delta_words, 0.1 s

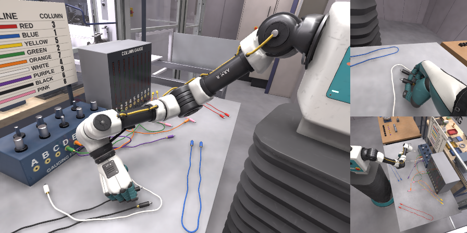R -86 496 405, 34 92 17, 43 0 -90, 1, tips 18 34 105, 19 57 107, 7 43 71, -10 40 64, -21 39 57. Base. Camera 515, 4 48 87, 100 -8 0

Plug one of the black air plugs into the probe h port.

R up 24 away 1 tipaway 0 close 1t500504499i501496499m500500498r500500498l501500499 B500500500
